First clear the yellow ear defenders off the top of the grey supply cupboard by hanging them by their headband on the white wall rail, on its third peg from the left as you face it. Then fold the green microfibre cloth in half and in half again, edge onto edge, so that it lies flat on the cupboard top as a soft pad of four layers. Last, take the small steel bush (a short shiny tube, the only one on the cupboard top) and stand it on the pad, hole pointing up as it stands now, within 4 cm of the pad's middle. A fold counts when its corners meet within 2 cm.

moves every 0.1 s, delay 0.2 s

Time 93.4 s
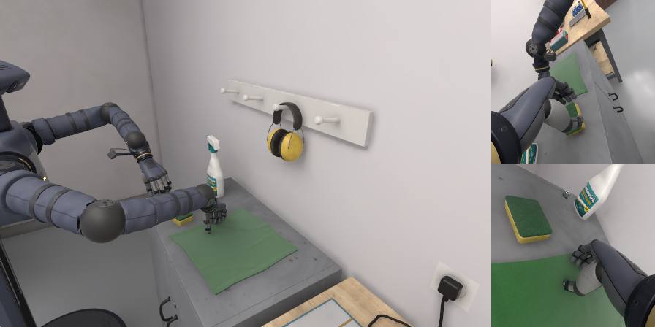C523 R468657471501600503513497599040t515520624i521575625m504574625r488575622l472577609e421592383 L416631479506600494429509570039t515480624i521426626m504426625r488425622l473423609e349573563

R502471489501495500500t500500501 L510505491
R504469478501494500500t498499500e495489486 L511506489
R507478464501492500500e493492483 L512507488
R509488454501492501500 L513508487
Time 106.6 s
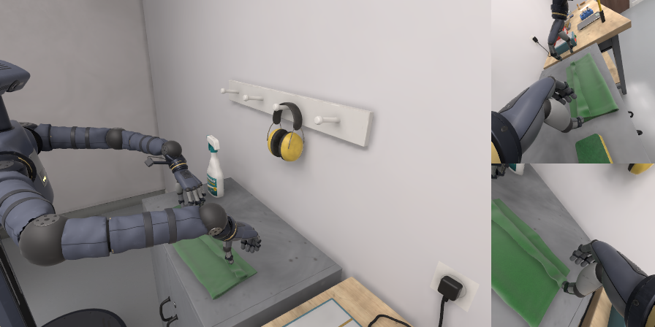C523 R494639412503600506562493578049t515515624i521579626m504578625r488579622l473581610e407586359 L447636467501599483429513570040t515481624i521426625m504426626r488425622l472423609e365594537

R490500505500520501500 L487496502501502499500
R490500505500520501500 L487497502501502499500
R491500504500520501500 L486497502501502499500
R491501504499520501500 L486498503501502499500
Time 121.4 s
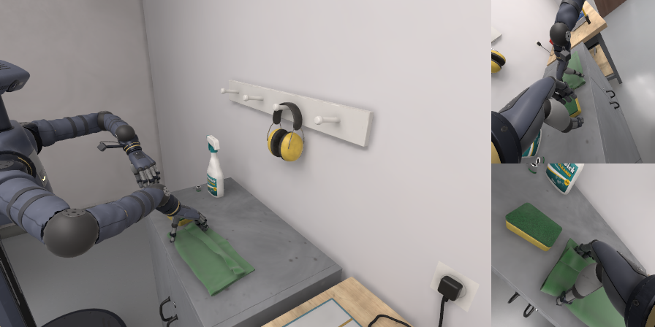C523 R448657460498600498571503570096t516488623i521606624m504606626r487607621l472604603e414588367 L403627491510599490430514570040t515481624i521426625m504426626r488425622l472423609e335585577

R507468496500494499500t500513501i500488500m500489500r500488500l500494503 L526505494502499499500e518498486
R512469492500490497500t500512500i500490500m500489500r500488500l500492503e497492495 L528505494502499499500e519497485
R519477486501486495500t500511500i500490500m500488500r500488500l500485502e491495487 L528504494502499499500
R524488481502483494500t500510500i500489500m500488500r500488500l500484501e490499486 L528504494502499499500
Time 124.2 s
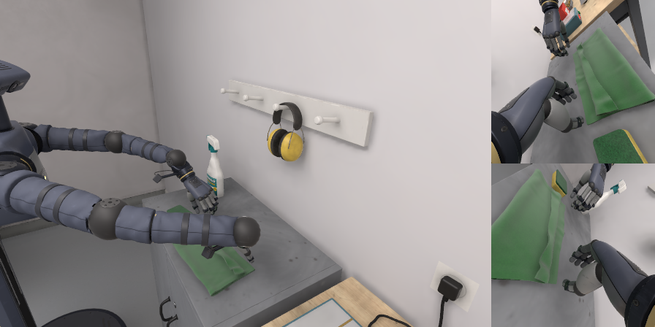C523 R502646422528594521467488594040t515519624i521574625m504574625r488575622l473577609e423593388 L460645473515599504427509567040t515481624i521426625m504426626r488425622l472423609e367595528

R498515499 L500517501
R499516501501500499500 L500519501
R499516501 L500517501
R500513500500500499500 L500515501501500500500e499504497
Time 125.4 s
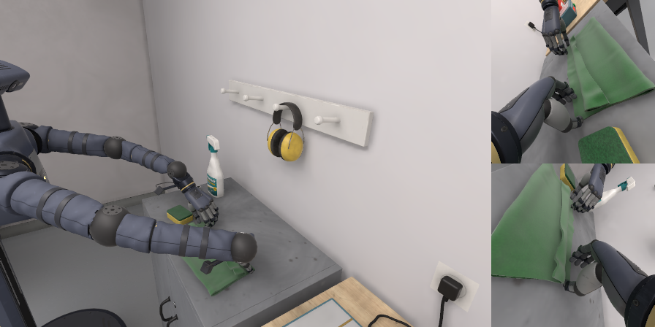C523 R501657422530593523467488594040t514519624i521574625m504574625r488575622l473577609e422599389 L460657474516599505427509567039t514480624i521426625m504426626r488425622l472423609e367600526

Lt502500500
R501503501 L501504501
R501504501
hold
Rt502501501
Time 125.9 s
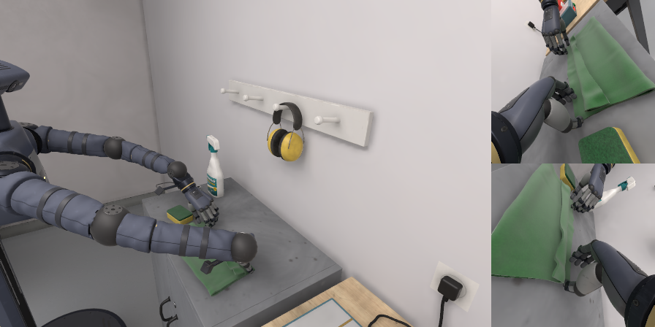C523 R501657422531593523467488594040t514519624i521574625m504574625r488575622l473577609e423599389 L460657474516599505427508567040t515481624i521426625m504426626r488425622l472423609e367600525

Lt502500501
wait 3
Rt501506500i500495500m500495500r500495500l500495500 L501505500t501494500i500505500m500506500r500505500l500506500
R500505502 L502505499
R500505504t501506500i500495500m500495500r500495500l500495500 L503505498499500500500i500505500m500506500r500505500l500506500
R499504504t501506500i500494500m500495500r500495500l500495500 L504504498t501494500i500505500m500506500r500505500l500505500
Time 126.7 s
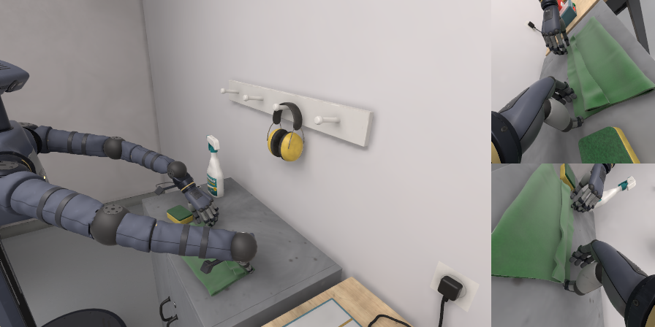C523 R501657421531593522467488594038t514520625i521573626m504573625r488574622l473576609e423599389 L460657474516599505427508567038t515480625i521427625m504427626r488426622l472424609e367600525

R499504504501500501500t502506500m500495500r500495500l500495500 L504504498499500499500i500505500m500506500r500505500l500505500
R500505504t502506500i500494500m500495500r500495500l500495500 L503504497t501494500i500505500m500506500r500505500l500505500
R499505504501499501500t502506500i500494500m500495500r500495500l500495500 L503504497498500499500t501494500i500505500m500506500r500505500l500505500
R499505504501499501500t502506500i500494500m500495500r500495500l500495500 L503504498498500499500t501494500i500505500m500506500r500505500l500505500
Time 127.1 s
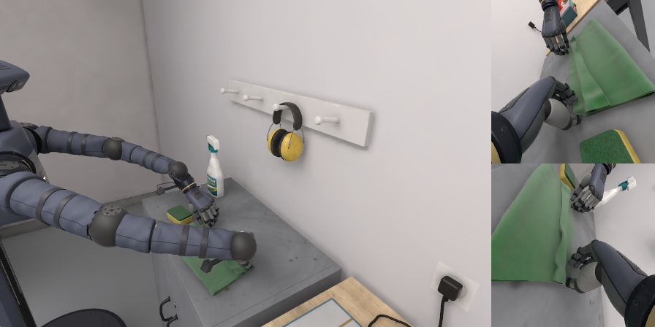C523 R501657423531592523467488594025t513526625i521566626m504566625r488567622l473569609e422599388 L461657473517599505427509567025t514475625i521434625m504436626r488434622l472432609e367601524

R499504504t503506500i500494500m500495500r500495500l500495500 L503504498498500498500t501494500i500506500m500506500r500505500l501505500
R500504504501500501500t503506500i500494500m500495500r500495500l500495500 L503504498498501498500t501494500i500506500m500506500r500505500l501505500
R500504503t502506500i500494500m500495500r500495500l500495500 L503504498498501498500t502494500i500506500m500506500r500505500l500505500
R499504504501499501500t502506500i500493500m500495500r500495500l500495500 L504504498498500498500t502494500i500506500m500506500r500505500l500505500
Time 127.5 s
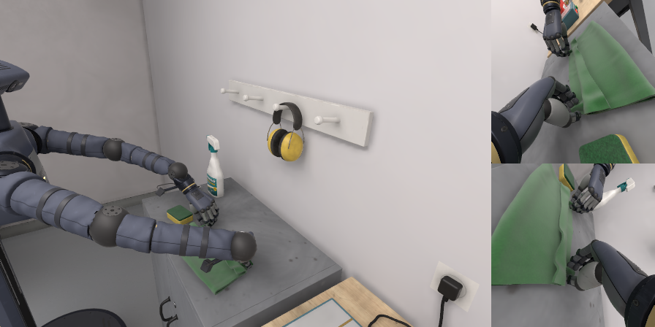C523 R500657424530592524466487593012t513532625i521559626m504560625r488561622l473563609e422599388 L462657472518598503427512567012t513468625i521440626m504443626r488440622l472438609e367601523

R500505503502499501500t502506500i500493499m500495500r500495500l500495500 L504504498498500498500t501494499i500507499m501507499r500505500l500505500
R500505504i500492498m500494499r500495500l500495500 L503505498498501498500t501493499i500507499r500505500l500505500
R500505504501499501500t502503499i500496499m500493499r500495500l500495500 L503505499497501498500t501497499i500507498r500505500l500505500
Rm500493499r500495500l500495500 Lt502494499i500503499m500504498r500506500l500505500
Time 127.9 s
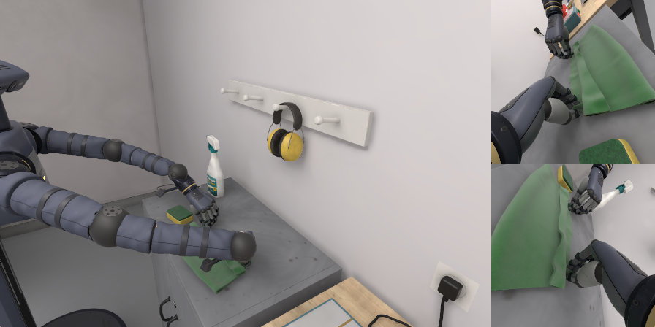C523 R500657425529592526466484593004t513535626i521553626m504555626r488555622l473556609e422600389 L463657471522598500428516567002t514465625i521446626m503449627r487446622l472445609e367603523

Rt502509498i499496499m500498499r500495500l500496500 L502505499t502489497i499505498m500505497
Rt503515497i499494498m500498498 Lt502484495i499507497m500506497
Rt503519495i499491497m500497497 Lt502483495i499508497m501507497
Rt504520494
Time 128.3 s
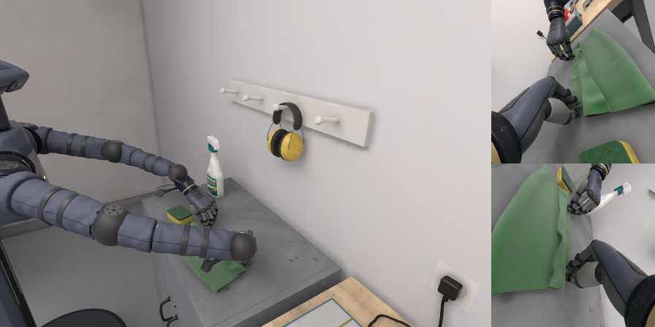C523 R500657426529592527465483592003t513533626i521552626m504551627r487548622l473550609e423600390 L464657471523597498428519567001t514465625i521448626m504450627r487453622l472450609e366604524

Ri499490496
hold
L501504500500500500500
R500505501
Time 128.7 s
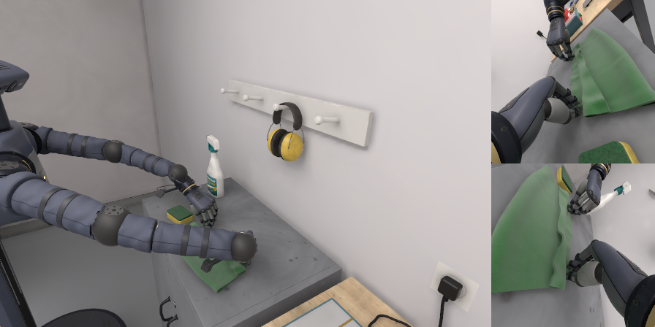C523 R500657426529592527465483592002t513536626i521552626m503553626r488547622l473549609e423600390 L464657471524597498428519567000t514464625i521447626m504449627r487453622l472451609e366604523

hold
hold
R500497501500500500500 L501496500500500499500
R499487500500501499500 L500486499500500498500
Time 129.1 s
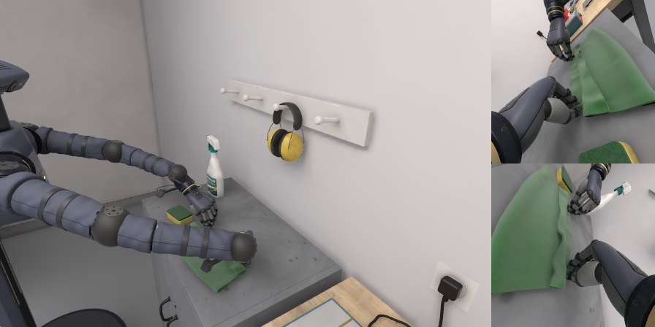C523 R500657426529592528465483592002t513536626i521553626m503554626r488547622l473549609e422600390 L464657471524597498429519567000t514464625i521447626m504449627r487453622l472451609e366604524

R499474499501502497500 L500474499501500497500
R497463499501502496500t503514496i499491497m501495498 L498464499501500496500t502488497i499507498m500506497
R497455500501503496500t503511497i499492497m501496498 L497455500501500495500t502491497i500505498m500505497
R498451500501503496500 L499451502502500495500i500506498m500506497e500471513
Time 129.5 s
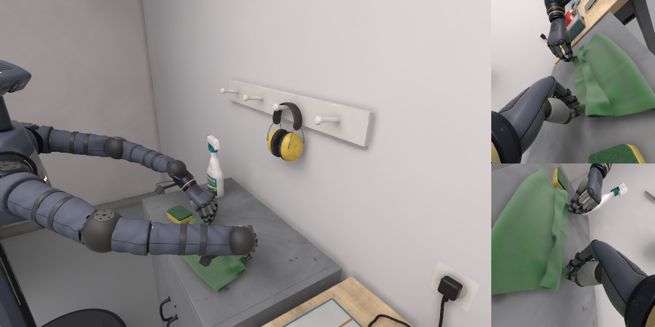C523 R500650426531591527466484593002t513536626i521553626m503553626r488547622l473549609e420598382 L464650470527596499429520567001t514464625i521447626m504449627r487453622l472451609e366601527

R499450500501503495500 L501450502502500495500t502490497e501469509
R499450499501503495500 L502451501502500495500e500470507
R499450499501503496500e493481487 L502450501502500494500
R499450500501503496500 L503450502502500494500
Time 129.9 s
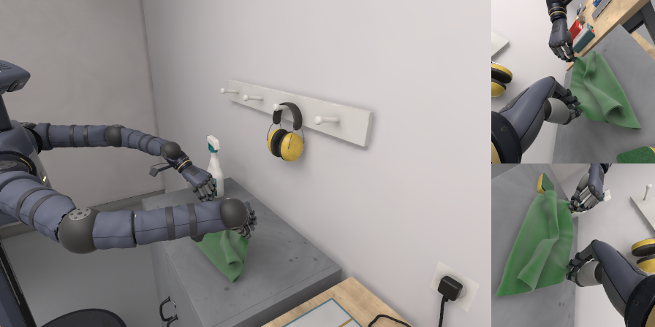C523 R499629426539588527470485594002t513536626i521553626m504554626r488547622l473549609e417590372 L464629471534594501431524568001t514465625i522448626m503450627r487453622l472451609e367589532

R499449501501503495500 L504449503502500495500
R499451500501503495500 L504451503502500495500
R500450500501503496500 L504450502501500495500e499474496
R501452500501502497500 L504452502501500496500e497470494
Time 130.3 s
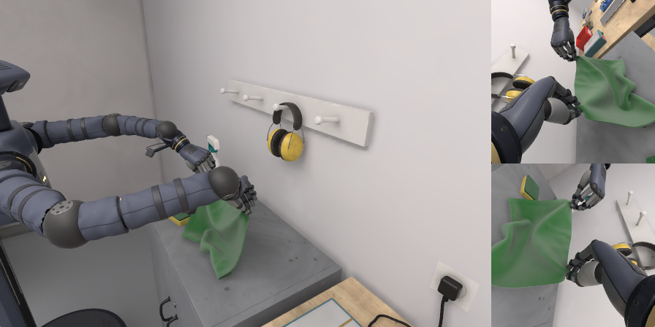C523 R499608426546585526473486595002t513536626i521553626m504553626r488547622l473549609e414583368 L466607472542591504433527569000t514464625i522448626m503450627r487453622l472451609e366578533

R501456501 L504456503e498474490
R500462500 L504463503e498478488
R500471500 L503472502e498481489
R501480500 L502479501e498486492
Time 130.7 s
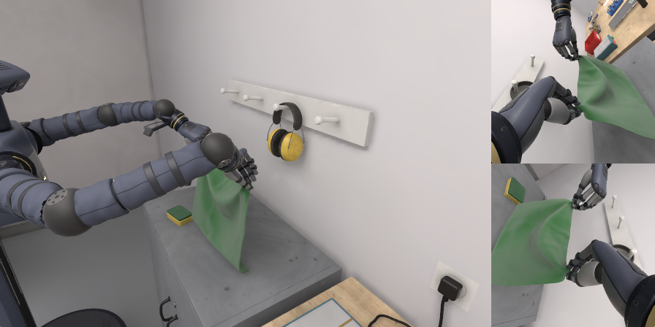C523 R500588426549583526475485596002t513536626i521553626m504553626r488547622l473549609e415577369 L468588473546589506434529569000t515464625i522448626m503450627r487453622l472451609e365567530

R500489500 L501489500
hold
hold
hold
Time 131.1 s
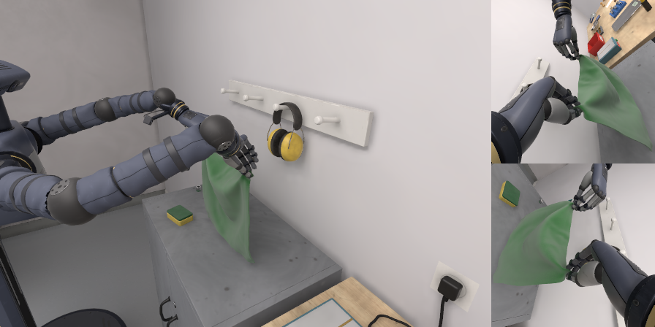C523 R500581426549583526475485596002t513536626i521553626m504553626r488547622l473549609e416572372 L469580473546589506434529569000t515464625i522448626m503450627r487453622l472451609e365561527

hold
hold
hold
hold
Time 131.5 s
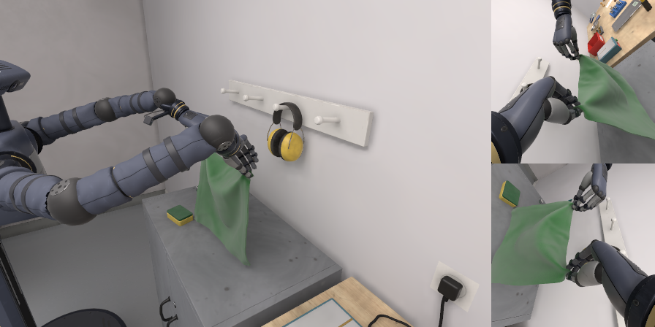C523 R500581426549583526475486596002t513536626i521553626m504553626r488547622l473549609e416572372 L469581473546589506434530569000t515464625i522448626m503450627r487453622l472451609e365561527

hold
hold
hold
hold
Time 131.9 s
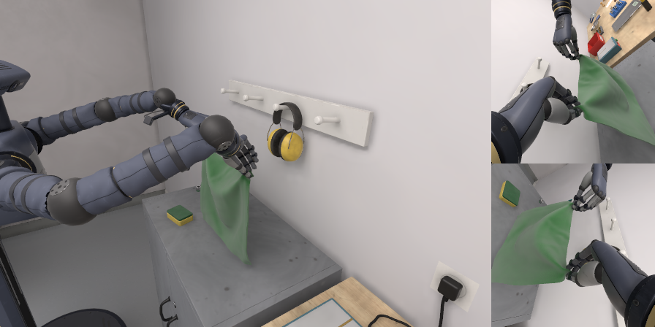C523 R500581426549583526475486596002t513536626i521553626m504553626r488547622l473549609e416573372 L469581473546589506434530569000t515464625i522448626m503450627r487453622l472451609e365561527

hold
hold
hold
hold
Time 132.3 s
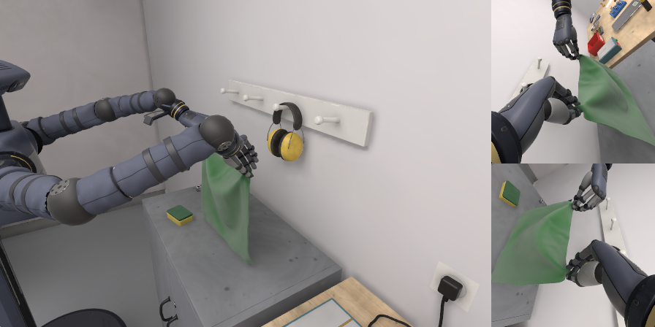C523 R500581426549583526475486596002t513536626i521553626m504553626r488547622l473549609e416573372 L469581473546589506434530569000t515464625i522448626m503450627r487453622l472451609e365561527

hold
hold
hold
hold
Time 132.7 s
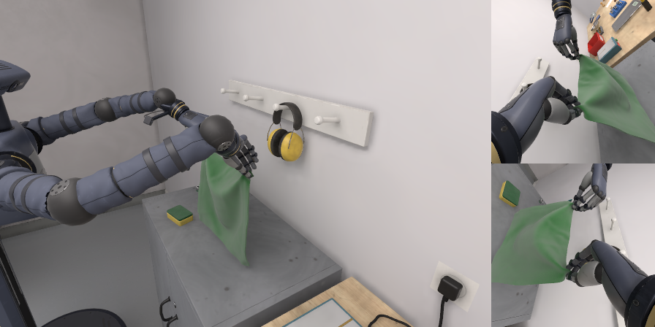C523 R500581426549583526475486596002t513536626i521553626m504553626r488547622l473549609e416573372 L469581473546589506434530569000t515464625i522448626m503450627r487453622l472451609e365561527

hold
hold
hold
hold
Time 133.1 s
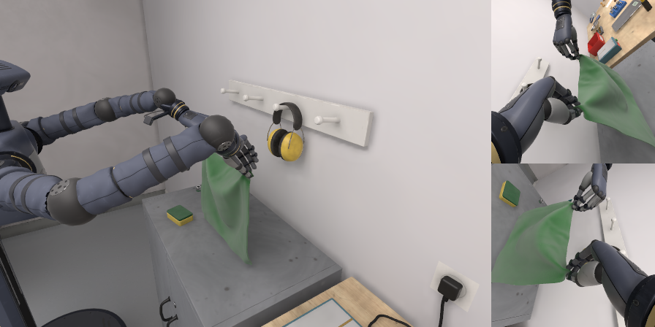C523 R500581426549583526475486596002t513536626i521553626m504553626r488547622l473549609e416573372 L469581473546589506434530569000t515464625i522448626m503450627r487453622l472451609e365561527

hold
hold
hold
hold
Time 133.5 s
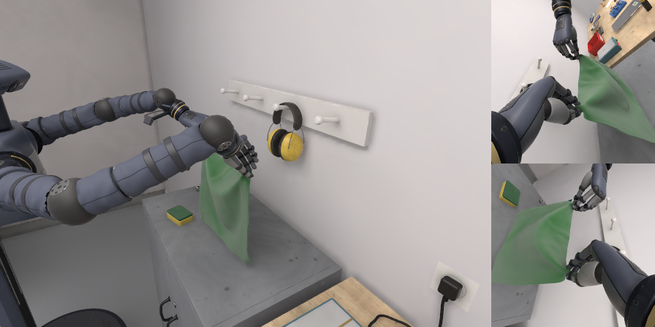C523 R500581426549583526475486596002t513536626i521553626m504553626r488547622l473549609e416573372 L469581473546589506434530569000t515464625i522448626m503450627r487453622l472451609e365561527

hold
hold
R493510495 L493510495
R486521490 L486521490
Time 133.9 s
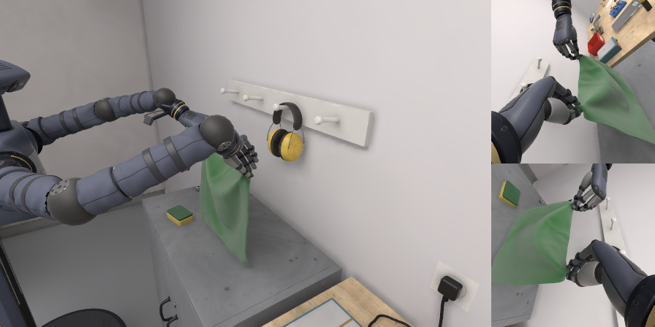C523 R500581426549583526475486596002t513536626i521553626m504553626r488547622l473549609e416573372 L469581473546589506434530569000t515464625i522448626m503450627r487453622l472451609e365561527

R483527486500501501500t503512497 L482528487500500501500
R482528486500500502500 L482529486499501502500
R482530487500499503500 L483530487499502504500
R483530488499499504500e484507480 L483530488499502505500e499506506
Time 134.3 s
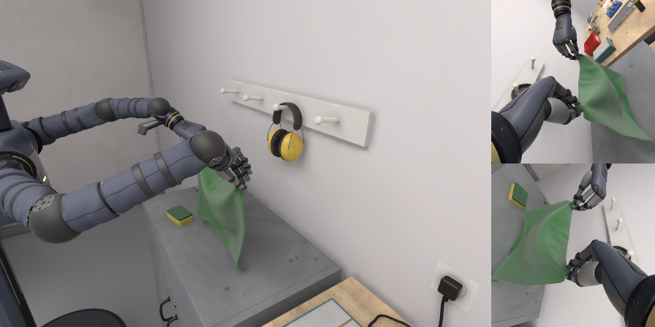C523 R495590421549583525476486596002t513536626i521553626m504553626r488547622l473549609e412577364 L463590469545589505434529569000t515464625i522448626m503450627r487453622l472451609e364562531

R482529487499499504500 L481529487499502505500e499504505
R480527486500499504500 L479526486498502505500
R477526484500499504500 L477525485498502505500e501515507
R476524484500499504500 L477524485499502505500e502516505
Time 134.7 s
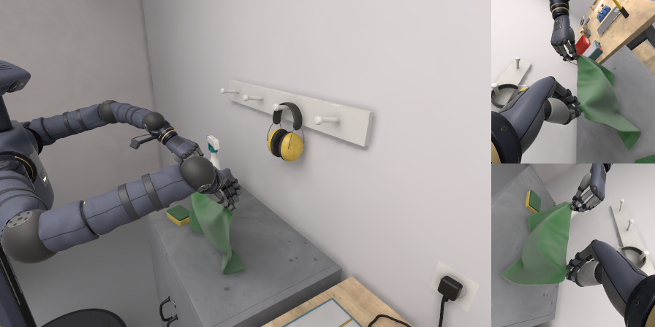C523 R487602416545586525475485596002t513536626i521553626m504554626r488547622l473549609e405581355 L456602463539592503434526571000t515464625i522448626m503450627r487453622l472451609e364565534

R476523485499499504500 L477524485499502505500e501513504
R477524485499499504500 L477523484499502505500
R477523484500499504500 L476523484499502505500
R476523484500499504500 L476524484499502505500e502523502
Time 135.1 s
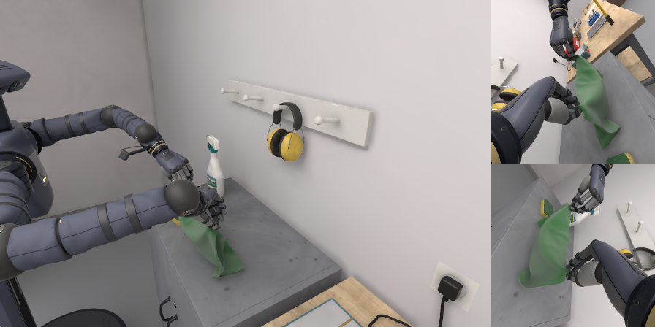C523 R477613409539589525475485596002t513536626i521553626m504554626r488547622l473549609e396583348 L446613457533594500435523572000t515465625i522448626m503451627r487453622l472451609e364570537

R476523485499499504500 L477523485498502504500
R478522486499500504500 L479522486498502504500
R482518488500500504500 L482518489499502504500
R487513491 L486514491
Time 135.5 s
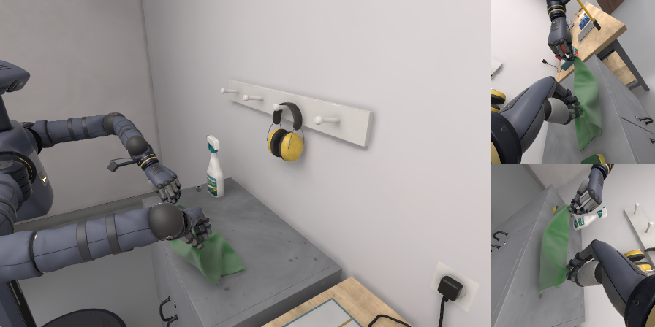C523 R467623402534591524474484595002t513536626i521553626m504554626r488547622l473549609e387583342 L436623450527596497435521573000t515465625i522448626m503451626r487453622l472451609e365578537

R493507495500499501500 L492507495500501501500
L497502498
hold
hold
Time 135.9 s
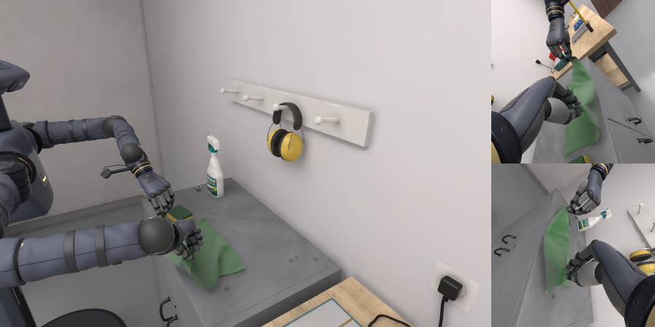C523 R462628399532592525475483595002t513536626i521553626m504554626r488547622l473549609e383583339 L431628446524597496436519574000t515465625i522448626m503451626r487453622l472451609e365581537

hold
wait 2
R500498501 L500498501
R503491504 L503492504
R506482507 L507483508
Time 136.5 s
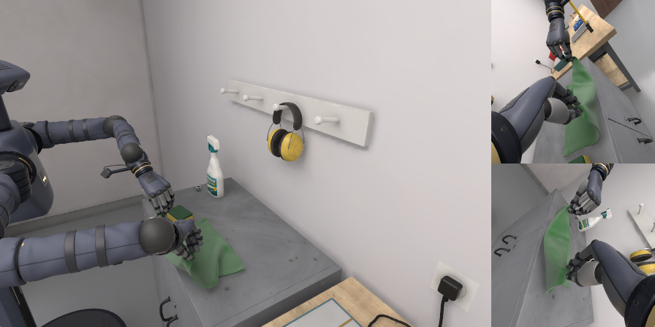C523 R462628399531592525475483595002t513536626i521553626m504554626r488547622l473549609e383583339 L431628446523597496436519574000t515465625i522448626m503451626r487453622l472451609e365581537

R510473511 L511476512
R511469513 L513472514
R512466514 L513470514
R512466513 L513469514e498485501
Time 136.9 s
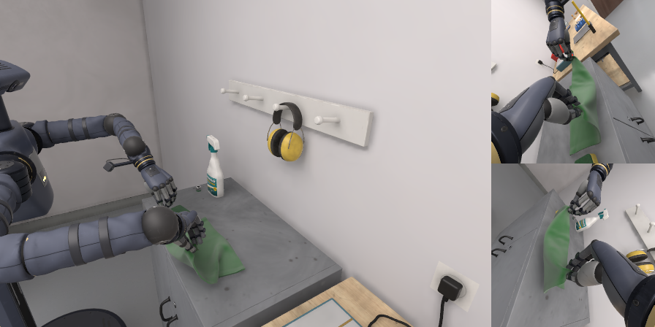C523 R464621402531592525474483595002t513536626i521553626m504554626r488547622l473549609e386583341 L434621449523597496436519574000t515465625i522448626m503451626r487453622l472451609e365578538

R512467513499500500500 L513470514e498485500
R512469512 L513472513500499500500e498482498
R510474511 L510477511e497480498
R507481508 L507482509e498486499
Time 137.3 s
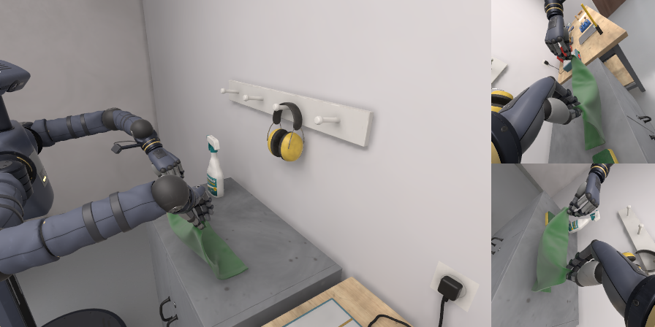C523 R470607407531592524474484595002t513536626i521553626m504554626r488547622l473549609e393583345 L439609455524597496436519575000t515465625i522448626m503451626r487453622l472451609e364573538

R503489504 L503490505e499495500
Le500500500
hold
hold
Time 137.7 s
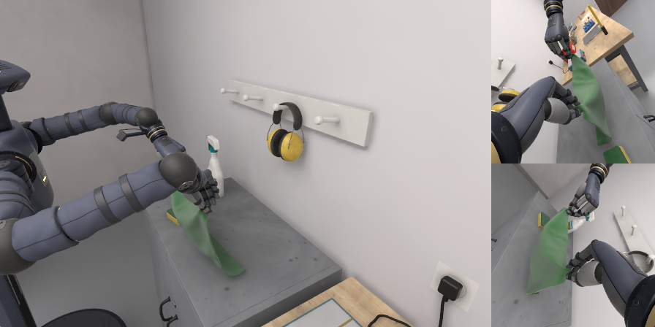C523 R473599411531592524474484595002t513536626i521553626m504554626r488547622l473549609e398581350 L443601459523597496435519574000t515465625i522448626m503451626r487453622l472451609e363567538

L500500500
L500500500
hold
R500500500
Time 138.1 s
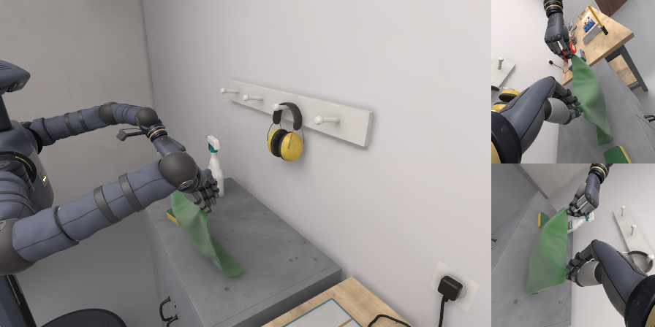C523 R473599411531592524474484595002t513536626i521553626m504554626r488547622l473549609e399582350 L443601459523597496435519574000t515465625i522448626m503451626r487453622l472451609e363567538

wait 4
R494507496 L494507496
R488515492 L488514492
R484521489 L484519489
R483523488 L482521488e499501503
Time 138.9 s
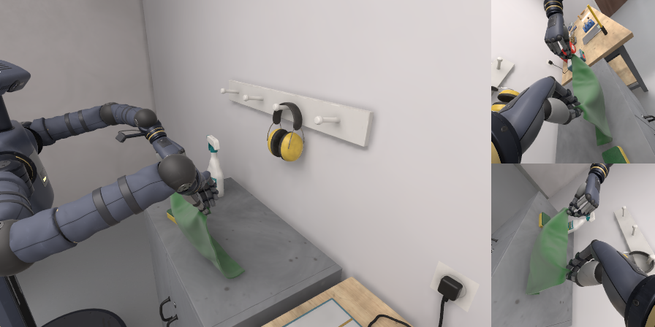C523 R471601410531592524474484595002t513536626i521553626m504554626r488547622l473549609e398582349 L441603458523597496435519574000t515465625i522448626m503451626r487453622l472451609e363567538

R482524488501500500500 L481522487e500501501
R482525488 L482522488e500502501
R482524488 L482523487500501501500
R483524487 L481523487e503514499
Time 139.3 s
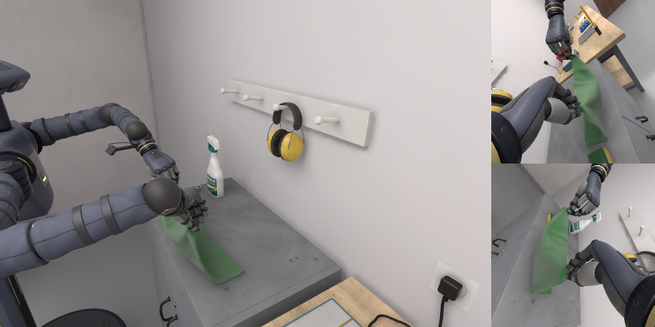C523 R464611405532592524475484595002t513536626i521553626m504554626r488547622l473549609e389583342 L434612452523597496435519574000t515465625i522448626m503451626r487453622l472451609e363568539

R483525487 L481522487e503520500
R483524489 L482521488e502519501
R485520490 L485518490e502515499
R488515492 L489513492e502514498
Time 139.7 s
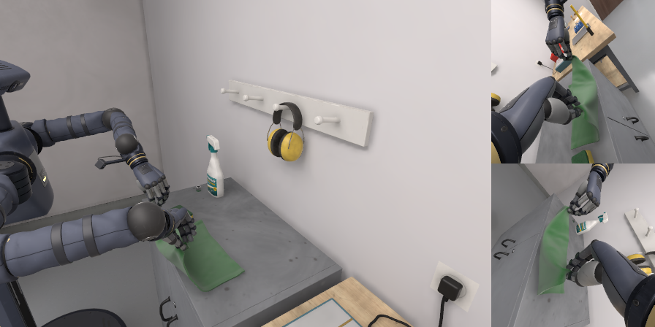C523 R457622399531592524475484595002t513536626i521553626m504554626r488547622l473549609e380583337 L426622447523597496436518574000t515465625i522448626m503451626r487453622l472451609e364574539

R494508496 L494507496e501510499
L498502499
hold
hold
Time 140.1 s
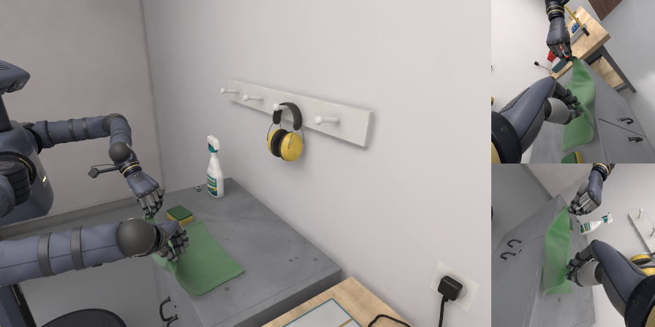C523 R453627396532592524475483595002t513536626i521553626m504554626r488547622l473549609e374582335 L422627444523597496436518574000t515465625i522448626m503451626r487453622l472451609e365579538

hold
hold
R507501505 L507501505
R514502510 L515502510
R521503515 L521504515
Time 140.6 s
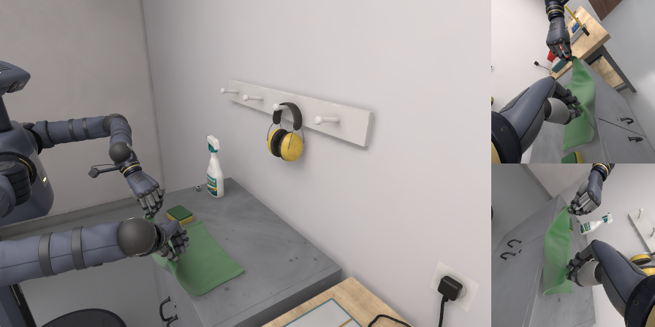C523 R453627396531592524475483595002t513536626i521553626m504554626r488547622l473549609e375583335 L423626444523597496436518574000t515465625i522448626m503451626r487453622l472451609e365579538

R525504518 L525504518500500499500
R527505519 L527505519
R527506519 L527507518
R527509518 L527509517t501488497i499506498e501507498
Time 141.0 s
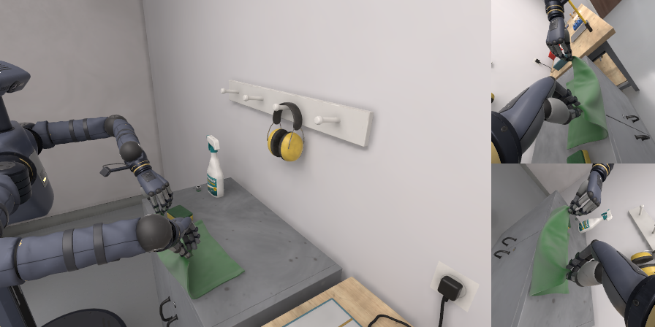C523 R461628402531592525474483595002t513536626i521553626m504554626r488547622l473549609e383583339 L431628450523597496436518574000t515465625i522448626m503451626r487453622l472451609e364581539

R526512518 L527511518t501487497i499507498m501505498e500508498
R526514518 L526514518t501486496e501512496
R525515517 L525516517t501485495i499508497m501506497e502516493
R524517517 L524517516t501483495i499509497e502514492
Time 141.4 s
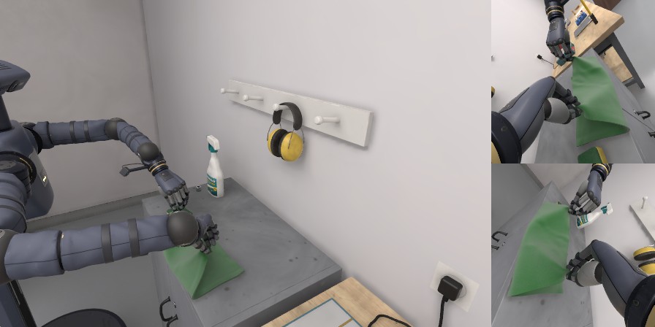C523 R473632410531592525474483595002t513536626i521553626m504554626r488547622l473549609e395585347 L442632457523597496436518575000t515464626i522448626m504451627r487453622l472451609e365585539

R523519516e523503522 L523519515
R521521514e519506522 L521521514
R520521513e518507522 L520522513t501486495i499508497m500505497
R516524511t503513496 L517522512t501487496i499507497
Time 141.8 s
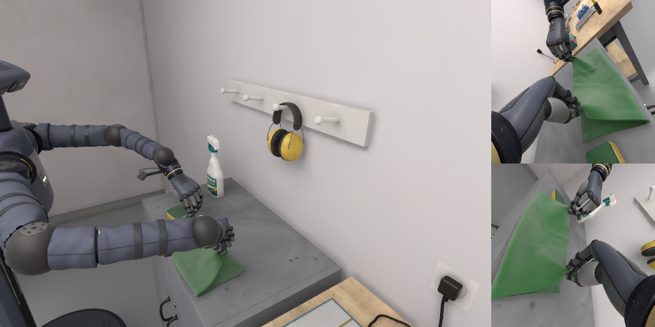C523 R483640417531592524474483595002t513536626i521553626m504554626r488547622l473549609e405587356 L453639464523597496436518575000t515464626i522448626m504451627r487453622l472451609e366591535

R514519509t503511497 L514520509t501488497i499506498
R510515507 L510516507
R506512505 L507511504m501503499
L503505502
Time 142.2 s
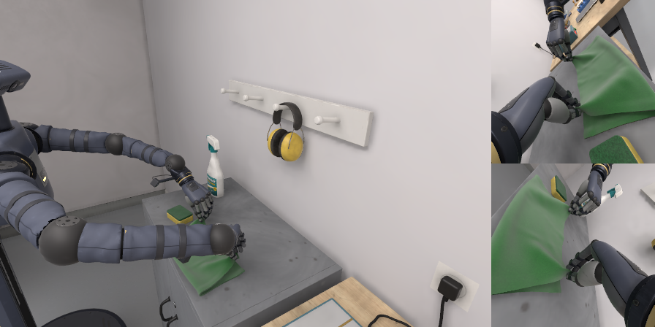C523 R491649422531592524474483595002t513536626i521553626m504554626r488547622l473549609e412591366 L460648469523597496436518575000t515465626i522449626m503452626r487453622l472451609e366598529

R500502500 L501502501500500499500m501504498
hold
hold
R495493497 L494493496
